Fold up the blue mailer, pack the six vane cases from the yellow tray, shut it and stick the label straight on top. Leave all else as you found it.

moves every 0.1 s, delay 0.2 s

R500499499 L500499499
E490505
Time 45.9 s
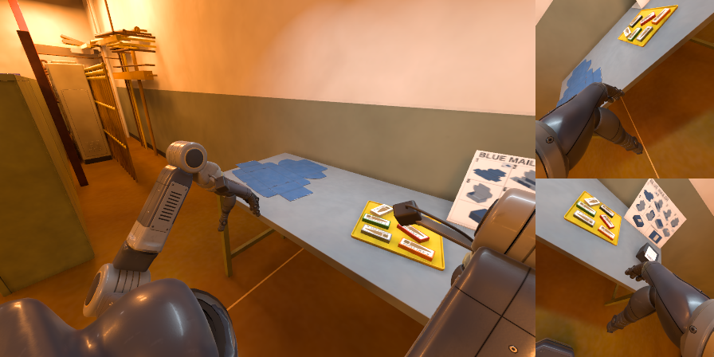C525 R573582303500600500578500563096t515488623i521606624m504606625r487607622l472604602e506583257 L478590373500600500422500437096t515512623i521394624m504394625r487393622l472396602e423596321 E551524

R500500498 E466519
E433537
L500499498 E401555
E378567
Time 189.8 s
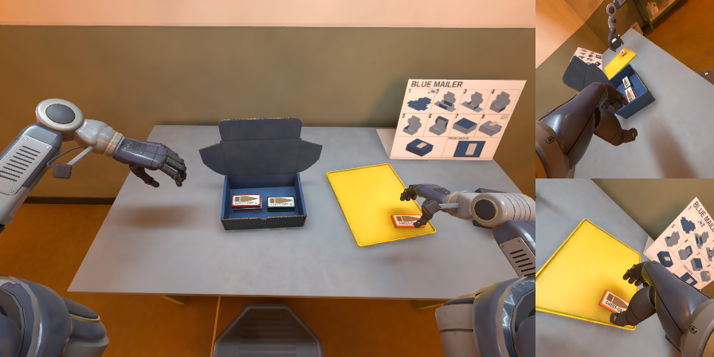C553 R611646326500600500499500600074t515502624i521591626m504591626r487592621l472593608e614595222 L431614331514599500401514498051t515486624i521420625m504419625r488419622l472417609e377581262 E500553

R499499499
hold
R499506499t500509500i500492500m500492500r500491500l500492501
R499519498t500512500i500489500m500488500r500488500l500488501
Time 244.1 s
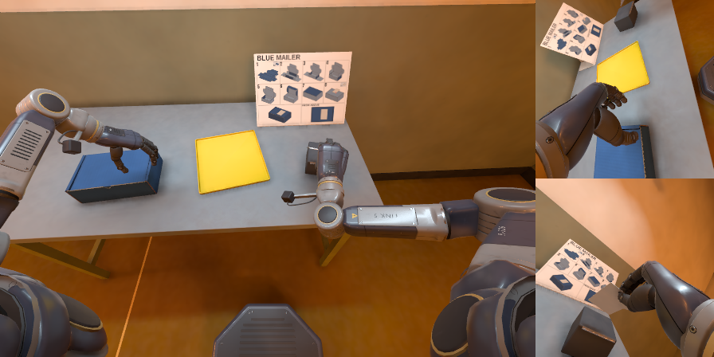C553 R534614360512553584507415553000t515543623i520554625m504553625r488547620l472550609e600585292 L400623354492599493415489449063t515492625i521414625m504414625r487413621l473411609e381581271 E500553

R457500497500497500500e468514517
R457499497500496500500e467512516
R457499496500496500500t501517493r500499500e466510515
R457500496501497500500e465509513
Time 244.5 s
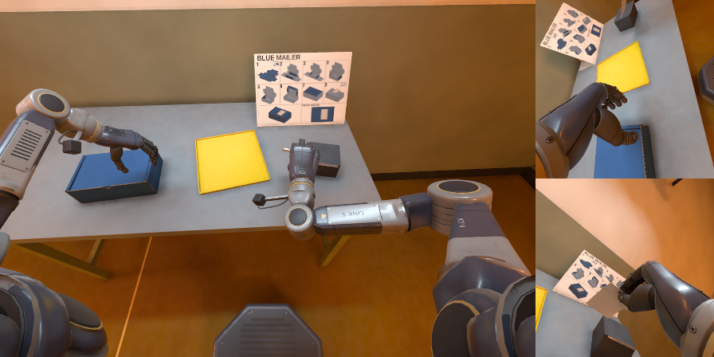C553 R515614359508553584505415553000t515543623i520554625m504553625r488547620l472550609e586591300 L400623354492599493415489449063t515492625i521414625m504414625r487413621l473411609e381581271 E500553

R457500497501497500500e464507511
R457499497500496500500e464505510
R458499497500496501500e464504508
R458499497500496501500e463503506
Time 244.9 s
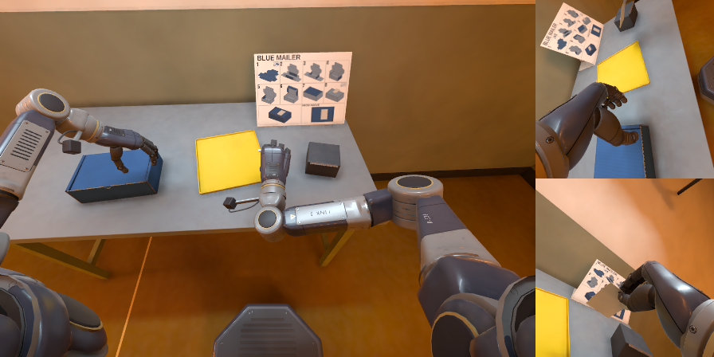C553 R495614358504553585502415553000t515543623i520554625m504553625r488546621l472550609e570594305 L400623354492599493415489449063t515492625i521414625m504414625r487413621l473411609e381581271 E500553

R457499496500496500500e463501505
R457500496500496500500e462501503
R458499497500497500500e462500501
R458499497501497500500e462498499
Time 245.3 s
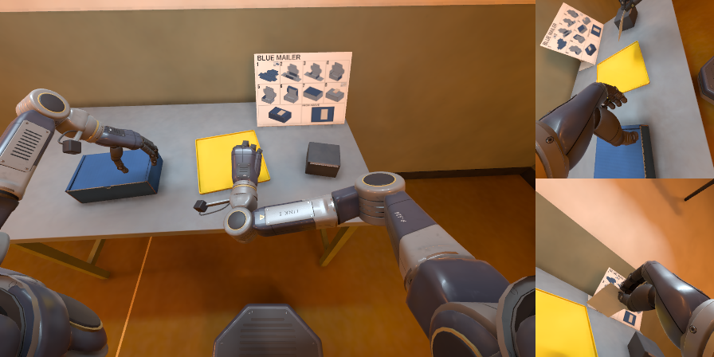C553 R476614357499553585499415553000t515543623i520554625m504553625r488546620l472550609e553595307 L400623354492599493415489449063t515492625i521414625m504414625r487413621l473411609e381581271 E500553

R457499497501496500500e462497498
R457499496500496501500e463496496
R458499496500496501500e463496494
R458499497500496500500e463495491
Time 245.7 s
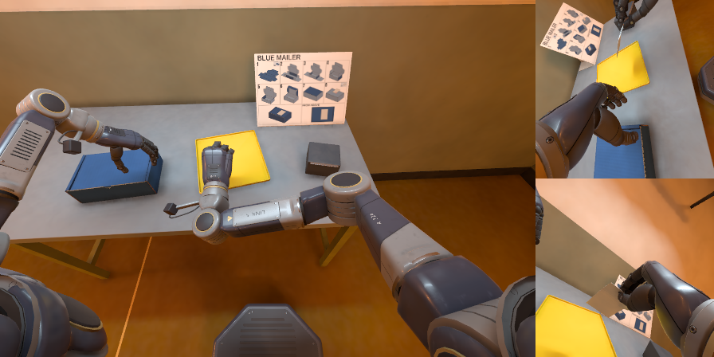C553 R456614356495553585497415553000t515543623i520554625m504553625r488546620l472550609e537594306 L400623354492599493415489449063t515492625i521414625m504414625r487413621l473411609e381581271 E500553

R468499497500497500500e471496492
R486499497i500486494r500499500
R498499499
hold
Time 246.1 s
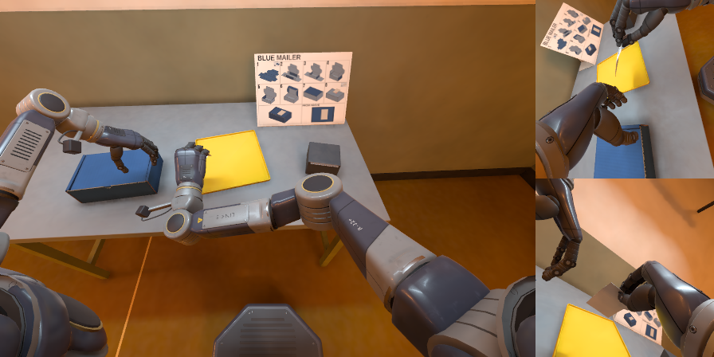C553 R443614356492553584495415553000t515543623i520554625m504553625r488546621l472550609e525592303 L401623354492599493415490449063t515492625i521414625m504414625r487413621l473411609e382581271 E500553

hold
Ri499487494r500501500
hold
B501505501
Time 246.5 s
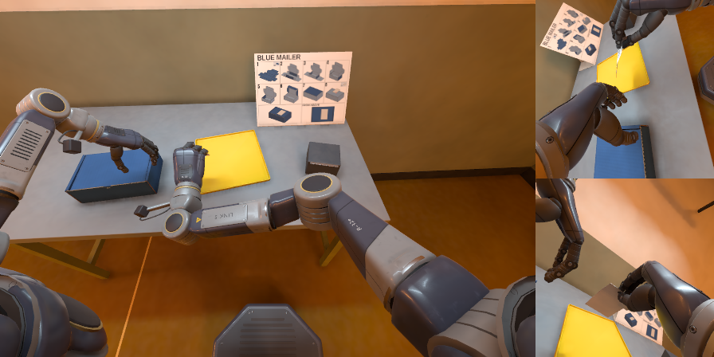C553 R442614356492553584495415553000t516543623i522553625m505553625r488546621l472550609e525592303 L400623354492599493415489449063t515492625i521414625m504414625r487413621l473411609e381580271 E500553

B503513502
R500500499t500517493i497489495m500492496r500499500 B505523502
B507532504
B509539505
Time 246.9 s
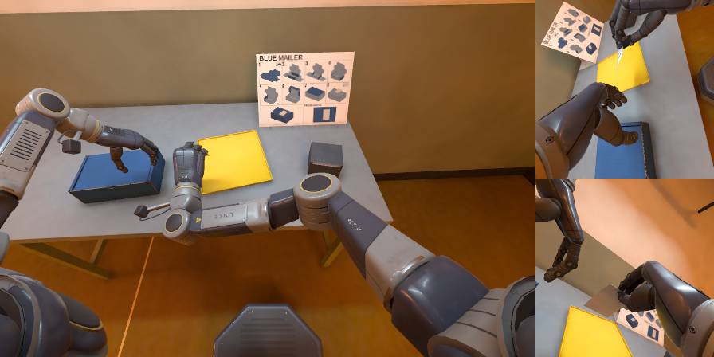C553 R442614356491553584495415553000t516543623i523553625m504553625r488546621l472550609e523592304 L400623354491599493415489449063t515492625i521414625m504414625r487413621l473411609e379581272 E500553

B510545506
Rt502516493i499487494r500501500 B511551506
B512554507
B513556507
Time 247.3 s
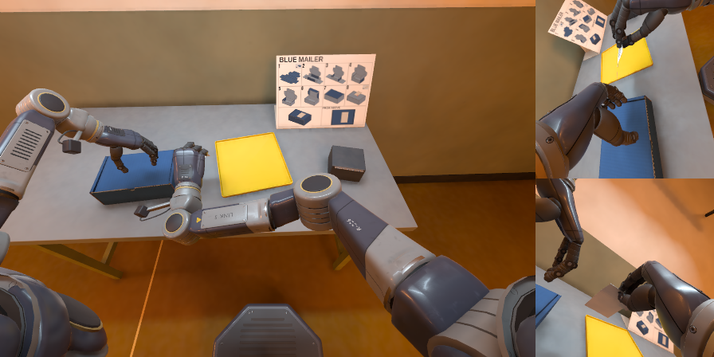C553 R442614356492553584495415553000t515543623i521553625m504553625r488546621l472550609e524592303 L400623354492599493415489449063t515492625i521414625m504414625r487413621l473411609e381581271 E500553

B513557507
B512556507
B511552507
B511548506
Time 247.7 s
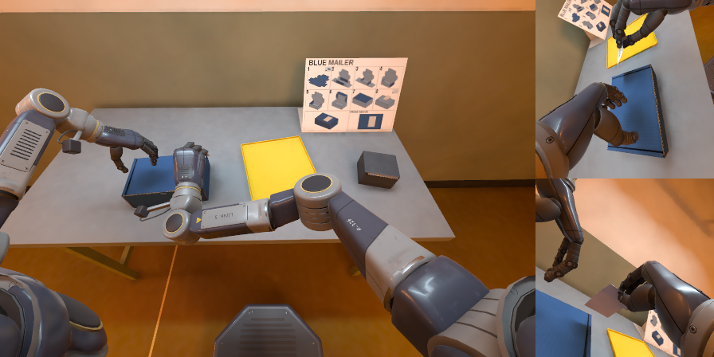C553 R443614356492553584495415553000t515543623i521553625m504553625r488547621l472550609e526592303 L401623354492599493415490449063t515492625i521414625m504414625r487413621l473411609e382580271 E500553

B510543505
B508536504
B506527504
B504518503
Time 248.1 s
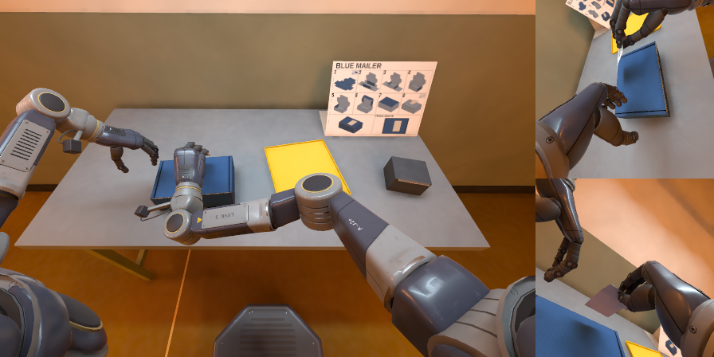C553 R443614356492553584495415553000t515543623i521553625m504553625r488547621l472550609e526592303 L401623354492599493415490449063t515492625i521414625m504414625r487413621l473411609e382580271 E500553

B502509501
hold
hold
hold
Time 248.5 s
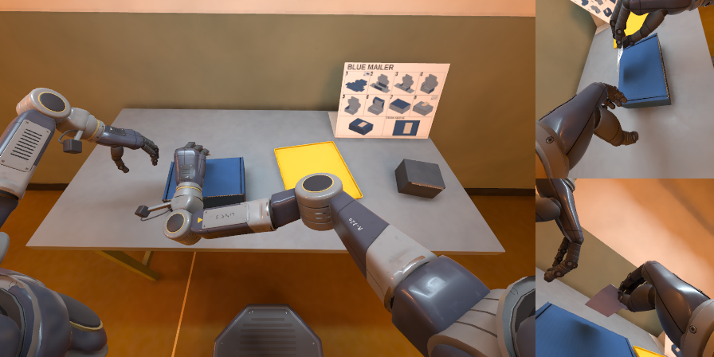C553 R443614356492553584495415553000t515543623i521553625m504553625r488547621l472550609e526593303 L401623354492599493415490449063t515492625i521414625m504414625r487413621l473411609e382580271 E500553

hold
R499501499 L499500499
R503508499500502497500 L503499499
R507516499500504495500 L507499499
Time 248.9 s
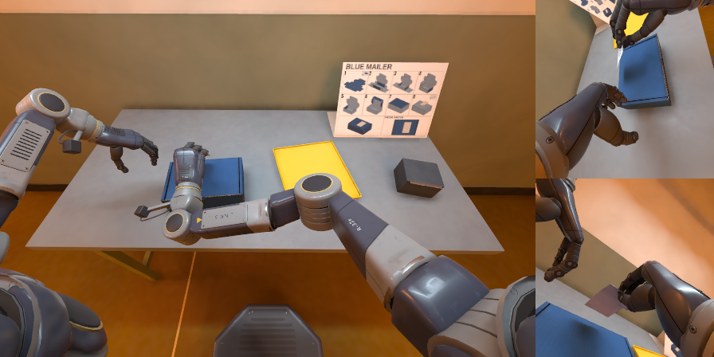C553 R443614356492553584495415553000t515543623i521553625m504553625r488547621l472550609e525593303 L400623354492599493415489449063t515492625i521414625m504414625r487413621l473411609e381580271 E500553

R506519499501503497500
R503518498501501499500 L503499499500501500500
R501516495
R501512492
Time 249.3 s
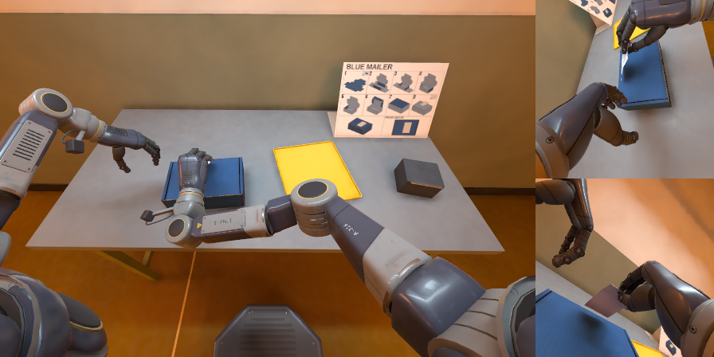C553 R444622356498553585493415552000t515543623i521553625m504553625r488547621l472550609e523596300 L402623354492599493414489449063t515492625i521414625m504414625r487413621l473411609e381581272 E500553

R502510490
R503510490
R502511491
R502512492
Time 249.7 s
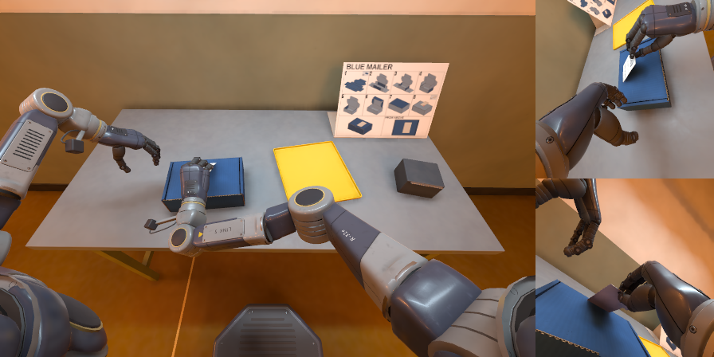C553 R445627352497553585493415552000t515543623i521553625m504553625r488547621l472550609e523599298 L402623354492599493414490450063t515492625i521414625m504414625r487413621l473411609e382581272 E500553

R502512493
R501511493
R501511494e494502496
R502511495
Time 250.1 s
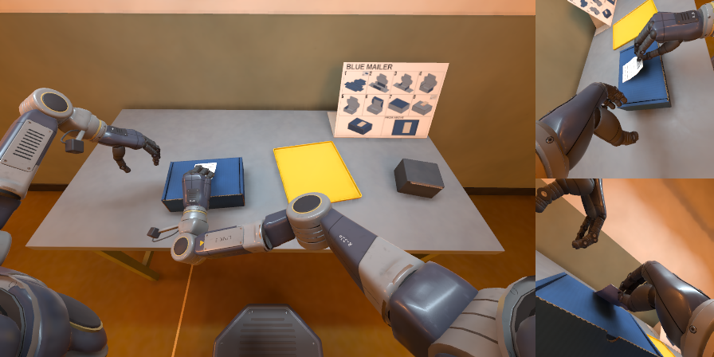C553 R445633349498553585493415552000t515543623i521553625m504553625r488547621l472550609e522601296 L402623354492599493414490450063t515492625i521414625m504414625r487413621l473411609e382581272 E500553

R501510495
R501510495
R501505497
Rt502516494r501498499
